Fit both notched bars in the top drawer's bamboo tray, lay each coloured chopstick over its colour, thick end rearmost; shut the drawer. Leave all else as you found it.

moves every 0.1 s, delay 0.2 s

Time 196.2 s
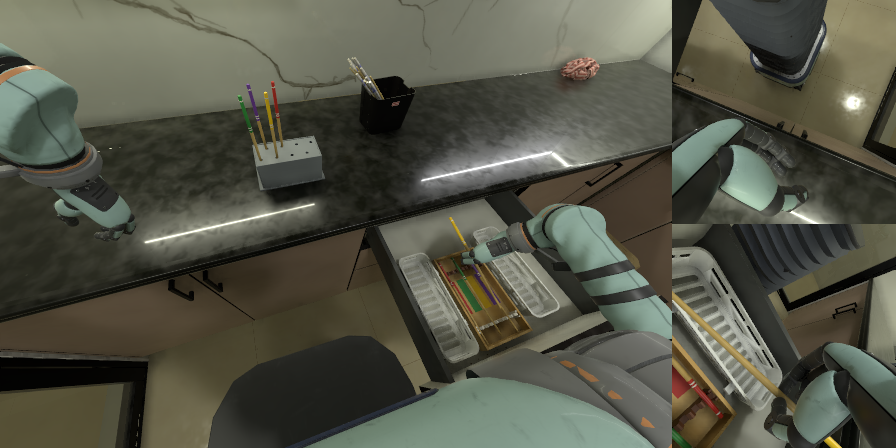C557 R597635307507596529405515472000t515530590i516546591m505537558e622589233 L411577295424565503436424507021t513477604i517444606m503444605e376533250

R538536490492503496500
R532531493493502496500
R523523495495501497500
R515515496497501498500
R508507498
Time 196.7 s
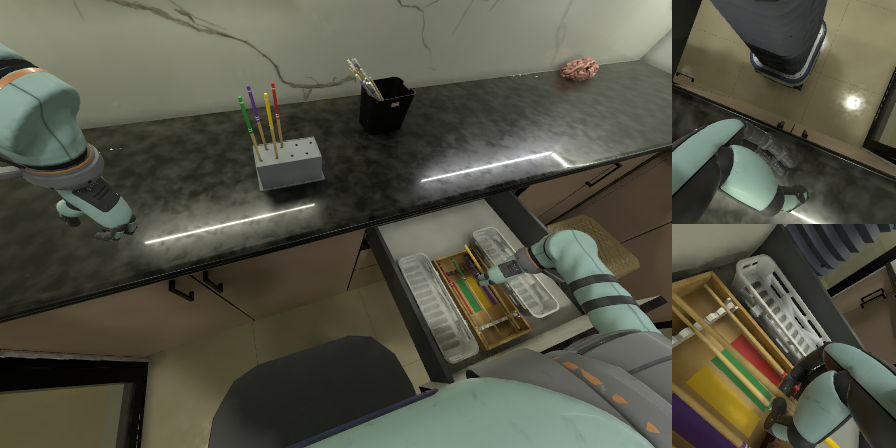C557 R617656302513598513405516475000t515530590i516546591m505537558e620593237 L411577295424565503436424507021t513477604i517444606m503444605e376533250

hold
hold
hold
hold
hold
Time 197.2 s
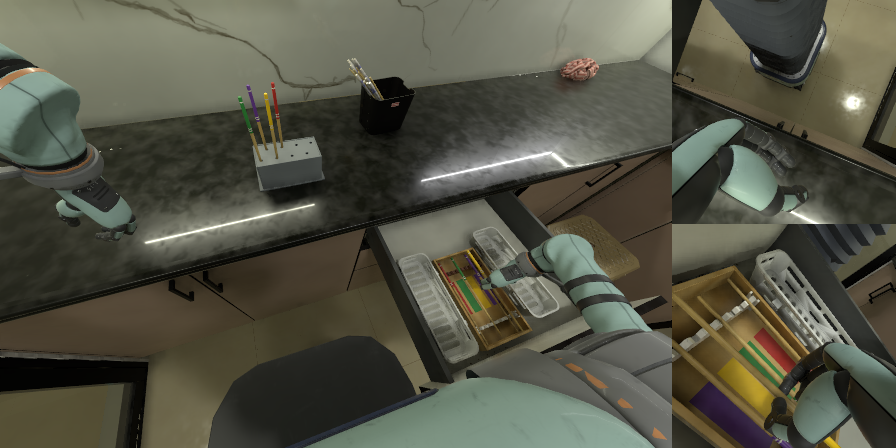C557 R620659301514598511405517475000t515530590i516546591m505537558e620593238 L411577295424565503436424507021t513477604i517444606m503444605e376533250

R499499500
hold
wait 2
R498509498501502499500
R498520498501504499500
R499518498
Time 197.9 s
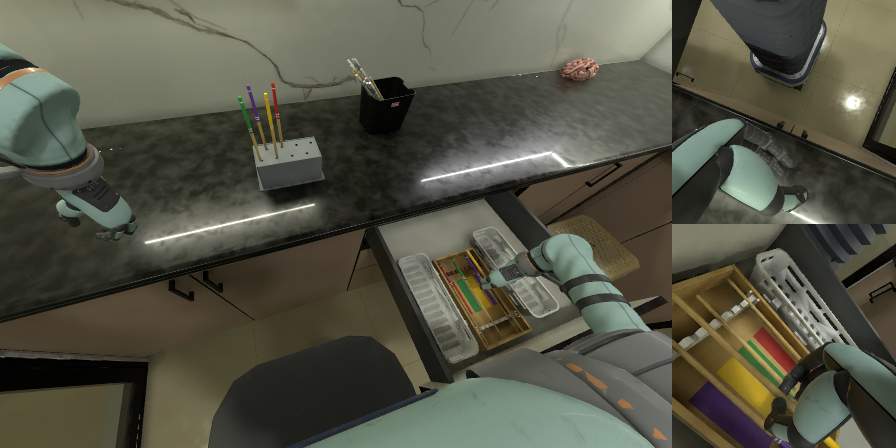C557 R620661301515598512404517476000t515530590i516546591m505537558e619595238 L411577295424565503436424507021t513477604i517444606m503444605e376533250

R499511498
R499505499
hold
hold
hold
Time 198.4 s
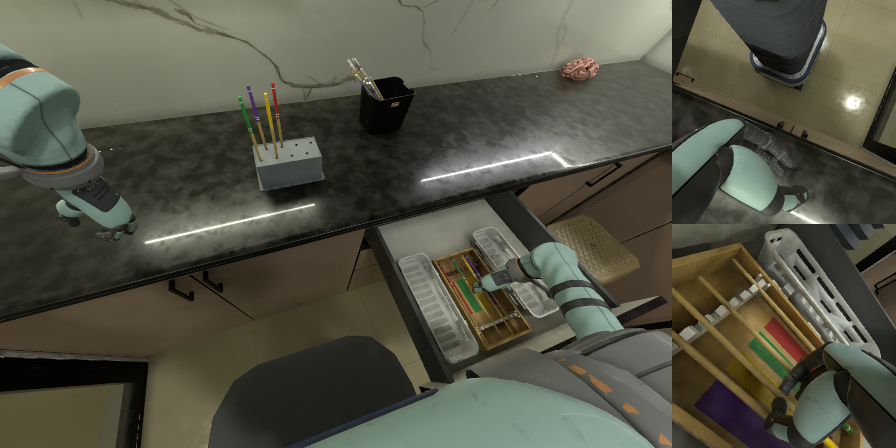C557 R619668301515598512404518479000t515530590i516546591m505537558e616598239 L411577295424565503436424507021t513477604i517444606m503444605e376533250

Rt501501499i500499500
Rt500501500i500499500
Rt500499500i500501500
Rt500499500i500502500
Rt500498500i500503500
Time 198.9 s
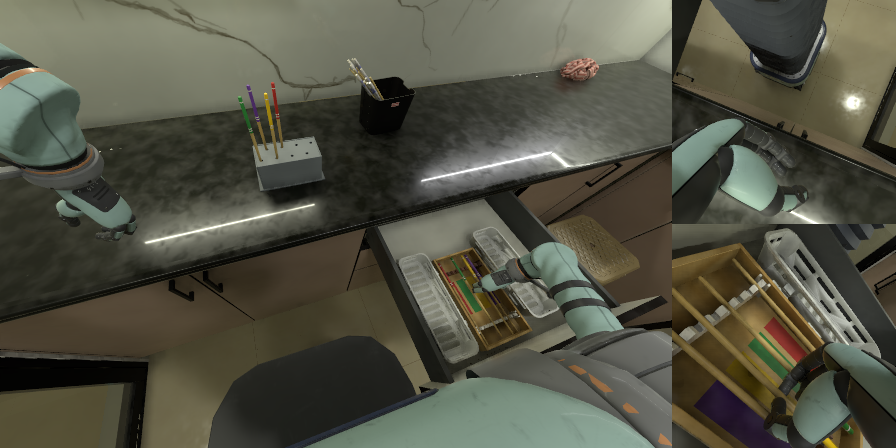C557 R619668301515598512404518479000t515529591i516546592m505537558e616598239 L411577295424565503436424507021t513477604i517444606m503444605e376533250

Rt500497500i500503500
Rt500496500i500505500
Rt500498500i499505501
Ri499505501
Ri499505501
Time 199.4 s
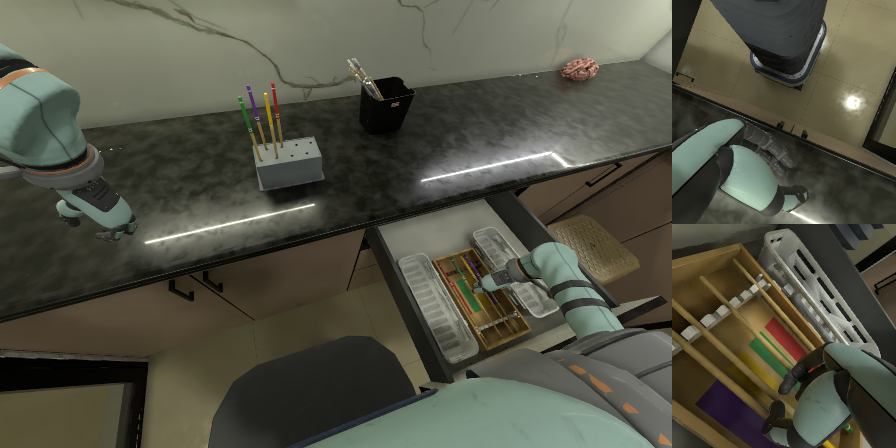C557 R619668301515598512404518479004t514526590i516548590m505537558e616598239 L411577295424565503436424507021t513477604i517444606m503444605e376533250

R499497500
R498486499
R494474500i500503501
R480467505501500500500i500501500m500500502e507490494
R463465511503499501500m500500503
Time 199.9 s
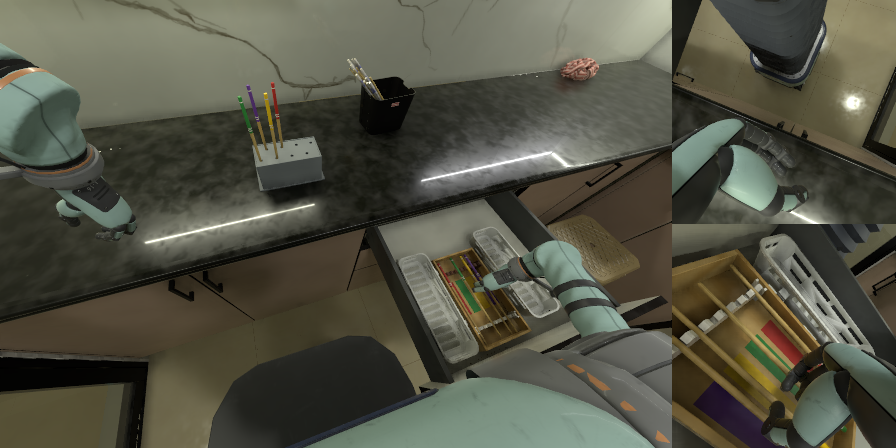C557 R618662301516598512404518479007t514526590i515553591m505537558e618595237 L411577295424565503436424507021t513477604i517444606m503444605e376533250

R454466514505497503500i499499500m500500503
R450469516508495506500m500500503
R449471517510494507500i500499500
R449471517511494508500e493510509
R448471516511493508500e491514511
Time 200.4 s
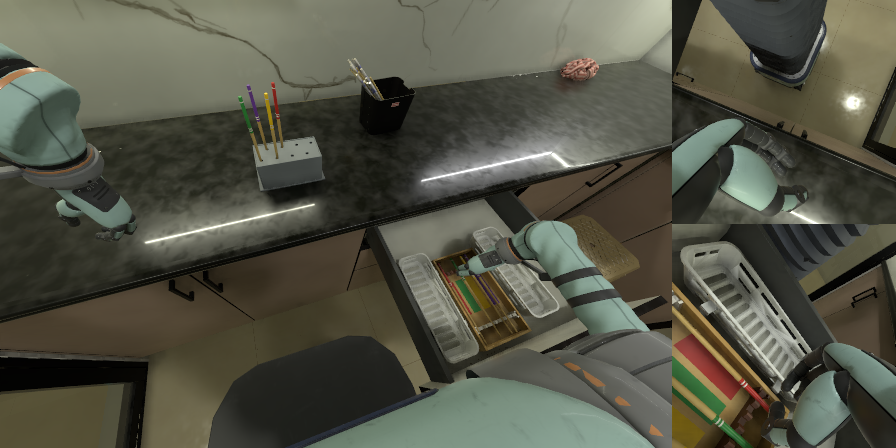C557 R597646308510597522404516475007t514526591i515553592m505536562e620593237 L411577295424565503436424507021t513477604i517444606m503444605e376533250

R448472516512493509500e489515513
R449474517513493510500e486517515
R450475518514493510500e483519518
R449475520514493510500e480521521
R448475521515493511500e476521524
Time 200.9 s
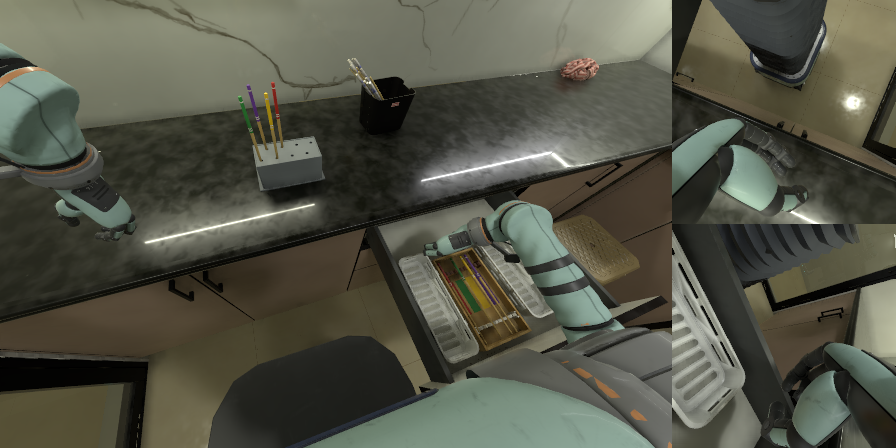C557 R568632319492590543406508466006t514526591i515553591m505536562e615599243 L411577295424565503436424507021t513477604i517444606m503444605e377533250

R449475520515493511500e472521523
R449475520516493511500e468522523
R449476521516493511500e463521523
R448477521516494512500e459520522
R448477521516495512500e456519520
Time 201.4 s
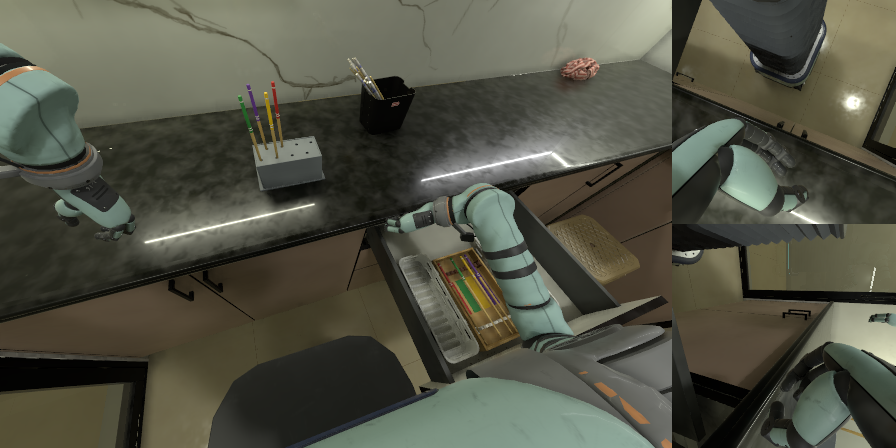C557 R540619331469571563411502455006t514526591i515553591m505536562e602610254 L411577295424565503436424507021t513477604i517444606m503444605e377533250

R448478520517495511500
R448478520517496511500
R447478520516496512500
R447477520516496511500e449506517
R448477521516497510500e459500519
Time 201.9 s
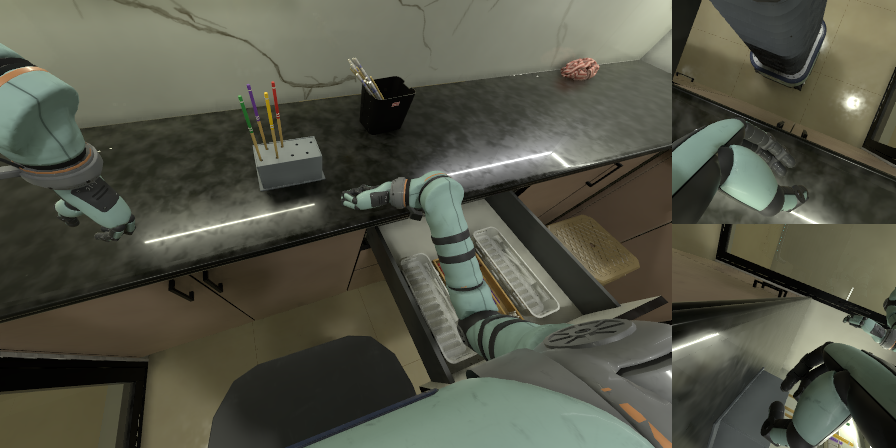C557 R507605345449538577416497445006t514526591i515553591m505536562e574620267 L411577295424565503436424507021t513477604i517444606m503444605e377533249

R446479522515498510500e473493524
R447482521515498509500e479490526
R454485517513498507500e481489524
R462486514510499506500e486489523
R472489510507500504500e489490518
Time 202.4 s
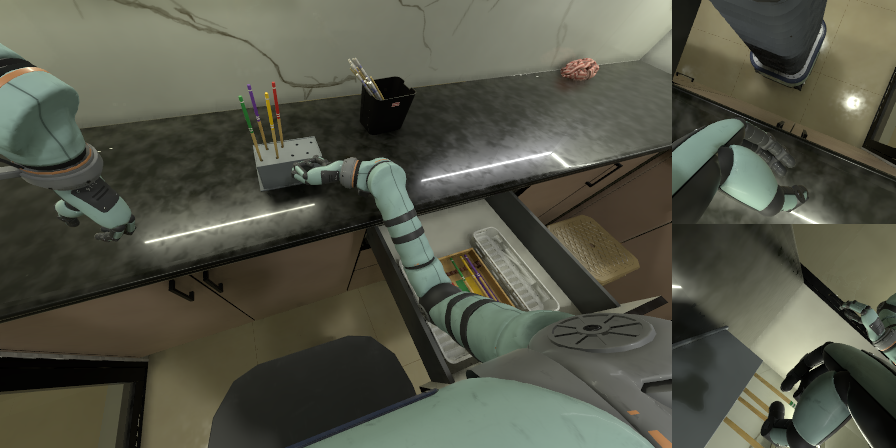C557 R481595356441510580420499441006t514526591i515553591m505536562e561618277 L411577295424565503436424507021t513477604i517444606m503444605e377533249

R482492506504500503500e493492513
R491495502
hold
hold
hold
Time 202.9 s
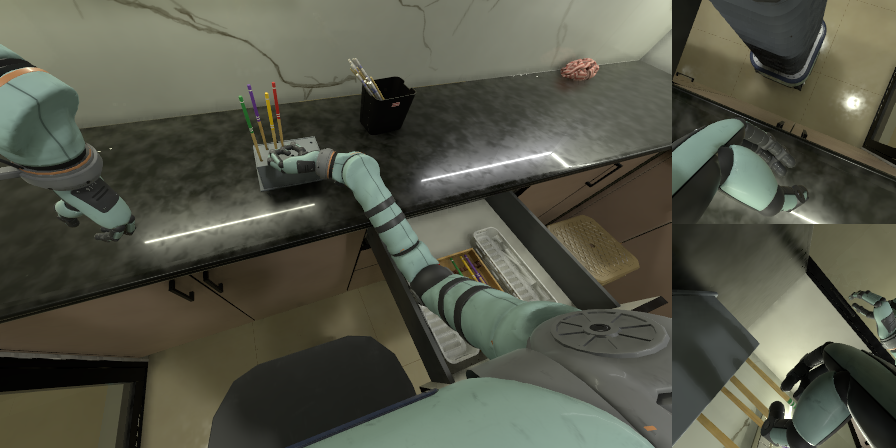C557 R470591360440500580420499440006t514526591i515553591m505536562e556614285 L411577295424565503436424507021t513477604i517444606m503444605e377533249

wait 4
R497498506500500501500t500499500i499502500
R493498512499499502500
R493498512i500501500
R494498510e496493511
R496498507e498494509
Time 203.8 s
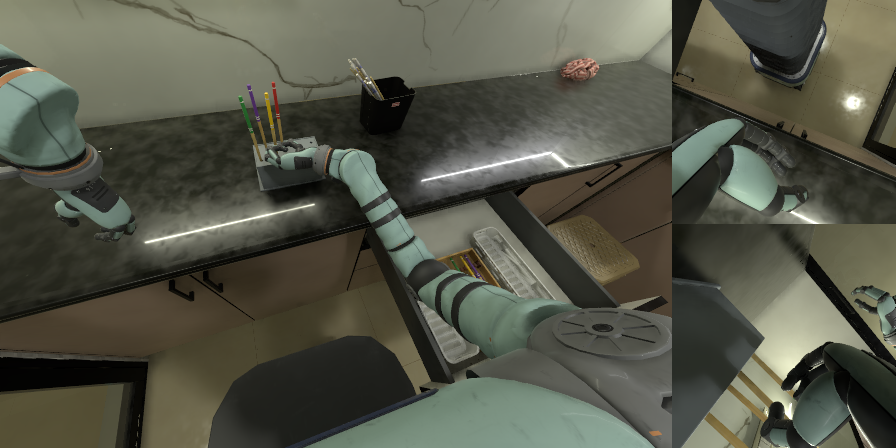C557 R467591364439499579421497439008t514525591i515554591m505536562e553611288 L411577295424565503436424507021t513477604i517444606m503444605e377533249

R498498504e497496505
R499497501e497497503
R500498500
hold
hold
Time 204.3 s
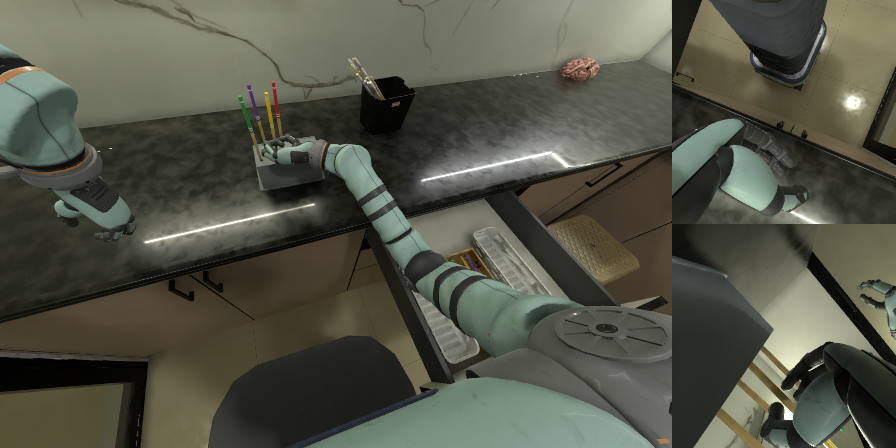C557 R465591367439499579421497439008t514525591i515554592m505536562e552610291 L411577295424565503436424507021t513477604i517444606m503444605e377533249

Rt500503500i500497500
Rt500505500i500495500
hold
Ri500495500
Ri500495500
Rt500502500i500495500
Rt500503500i500499500
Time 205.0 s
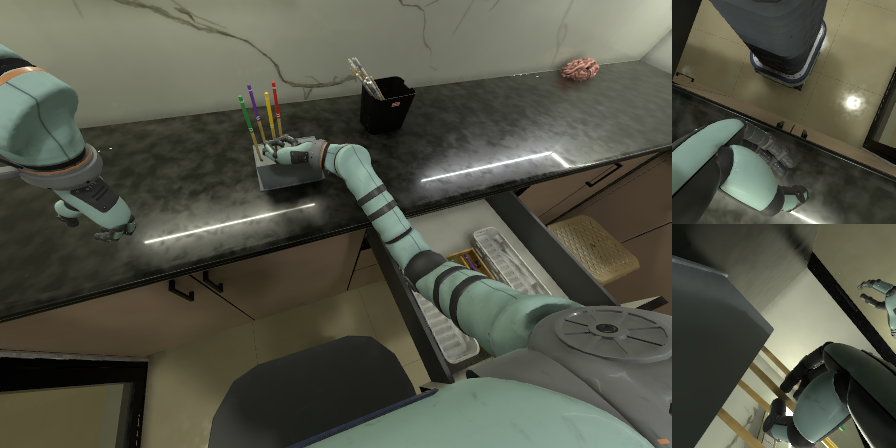C557 R465591367439500580421497439001t514529591i515549592m505536562e552610291 L411577295424565503436424507021t513477604i517444606m503444605e377533249

Rt500499499i500499499
Rt501501499i501497498m500500499
Rt501502498i501496497m500500497
Ri501496498
Rm500500497
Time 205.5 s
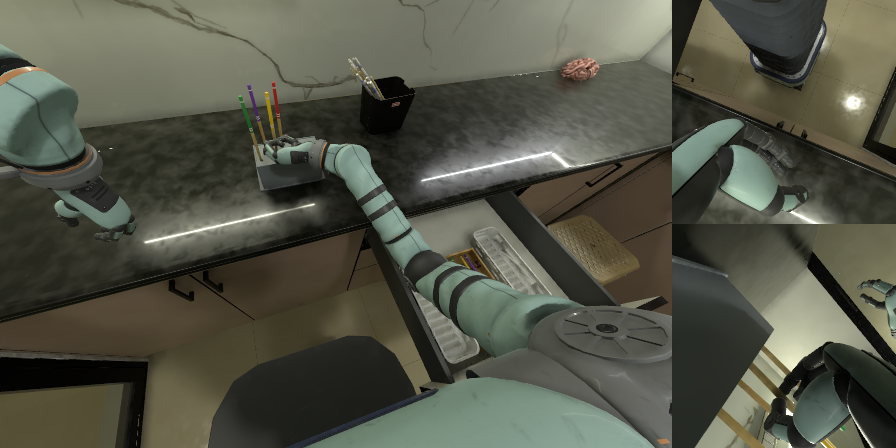C557 R465591367439500580421497439000t515530590i516547592m505537562e552610291 L411577295424565503436424507021t513477604i517444606m503444605e377533249

Rt500502499m500500497
hold
Rm500500498
R501498499
R501493498i500497499
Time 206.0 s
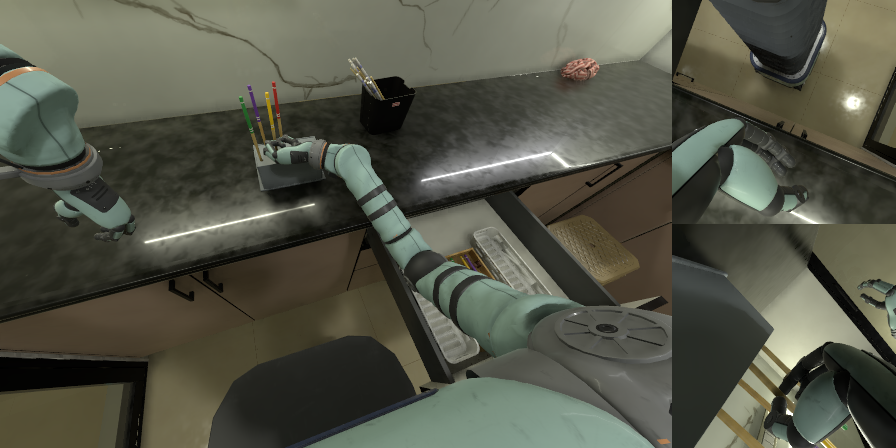C557 R465591367439500580421497439000t515530590i516546592m505537557e552610291 L411577295424565503436424507021t513477604i517444606m503444605e377533249

R501485498t500501500
R501472498i500498499
R500460499m500500501
R500455499
R501455499
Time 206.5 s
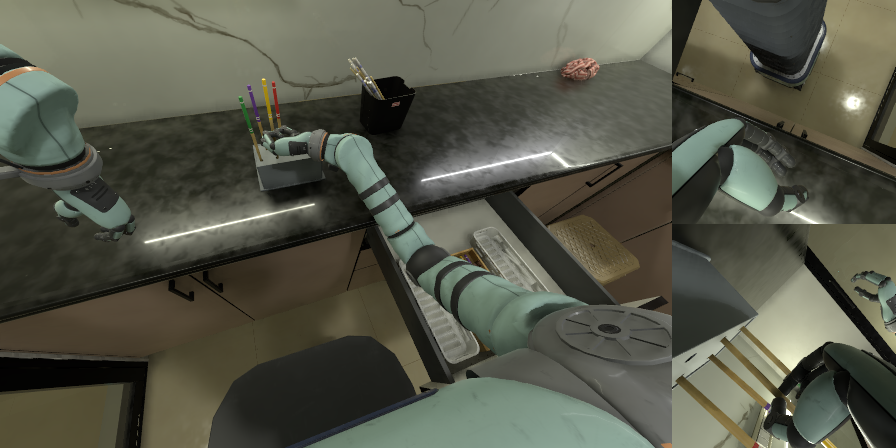C557 R465582366439500580420497439000t515530590i516546592m506537556e553608293 L411577295424565503436424507021t513477604i517444606m503444605e377533249

R501465499
R501477499
R501488499
Rm500500501
hold
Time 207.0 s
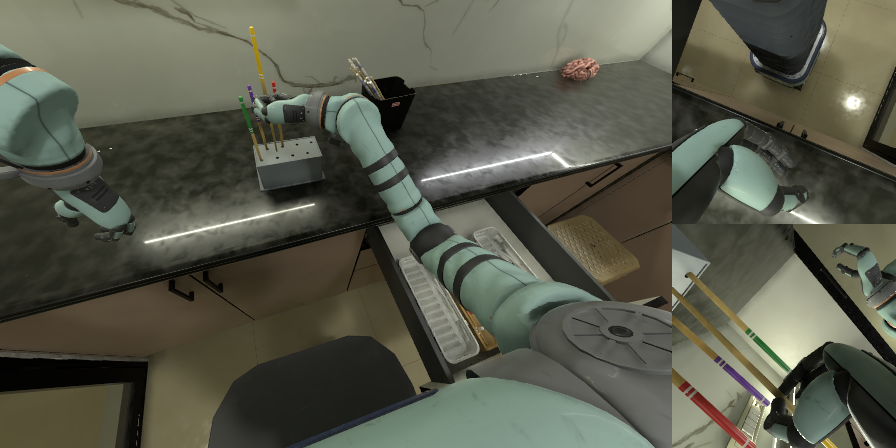C557 R465565367439500580420497439000t515530590i516546592m506537557e554599302 L411577295424565503436424507021t513477604i517444606m503444605e377533249

hold
R525505490496500495500e519504497
R549512481491500490500
R556516478490500489500
R554519477490499489500
R552521477489500488500
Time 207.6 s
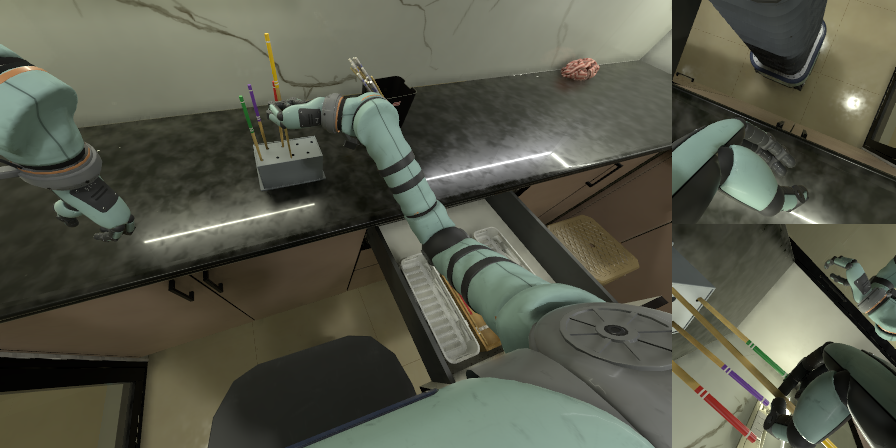C557 R476568362440509579420499440000t515530590i516546592m506536558e564600301 L411577295424565503435424507021t513477604i517444606m503444605e377533249

R551523478489500489500e548494481
R550525476490501489500e545495475
R550526475490501490500e545493472
R550526474490501490500e544491469
R550526475490502490500e540489467
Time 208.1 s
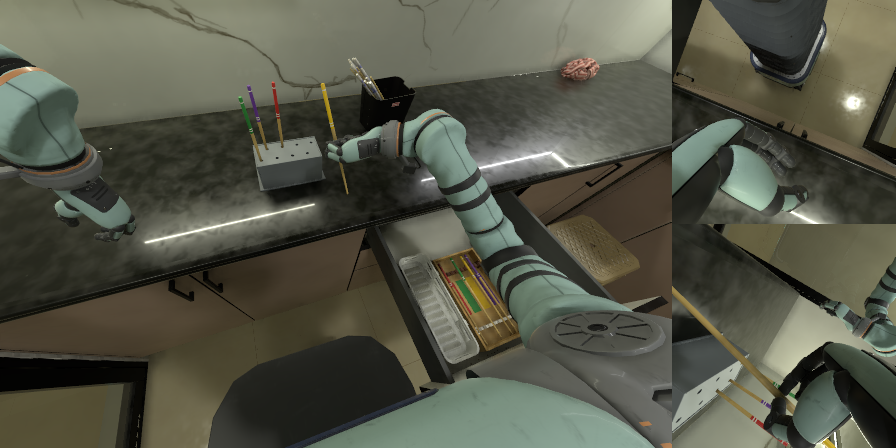C557 R504581350446536576420504441000t515530590i516546592m506536558e592599291 L411577295424565503436424507021t513477604i517444606m503444605e377533249

R548528479490503491500e535489466
R547530481489503491500e529490466
R546530480489503492500
R546530479490504492500
R547529478490504492500
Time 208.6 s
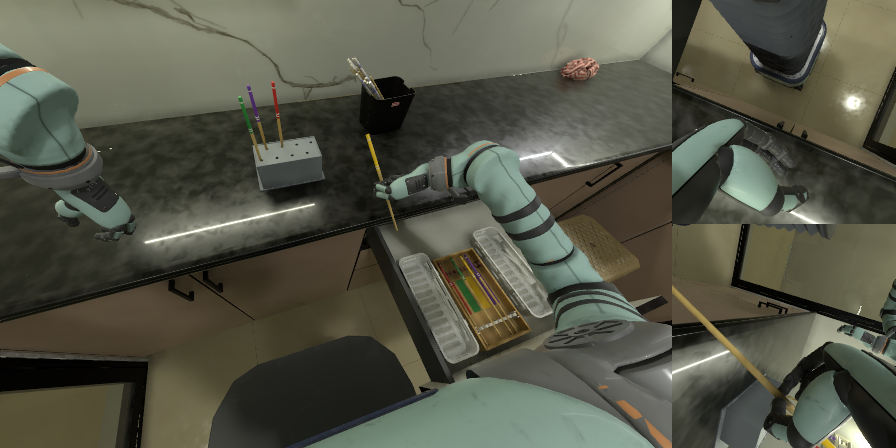C557 R532598337457558569418507443000t515530590i516546592m506536558e612594272 L411577295424565503436424507021t513477604i517444606m503444605e376533249

R548528477489504492500
R548529477488505493500
R547530477488506494500
R547530478488506494500
R547531479488506494500
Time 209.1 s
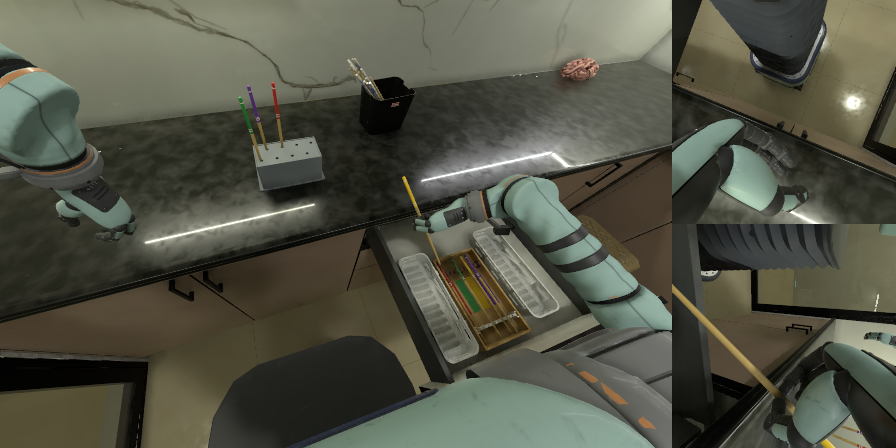C557 R558615325471576559415507449000t515530590i516546592m506536558e623587251 L411577295424565503436424507021t513477604i517444606m503444605e376533250

R546532479488505494500e504493482
R544533480487506494500e502496487
R543534480486507495500
R543534479486506495500
R545534480486506495500
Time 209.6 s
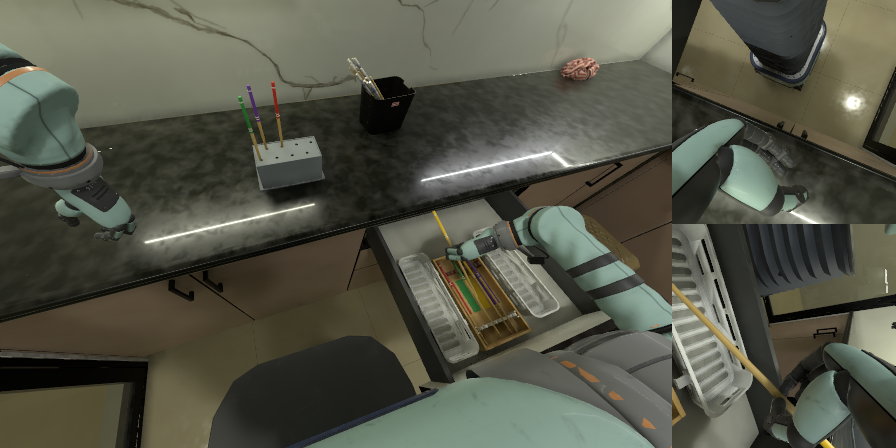C557 R586635312485591540409504458000t515530590i516546591m506536558e626583237 L411577295424565503436424507021t513477604i517444606m503444605e376533250

R545532481485507496500
R540529484486506496500
R532526488488505496500
R523519491491504497500
R516512494494502498500
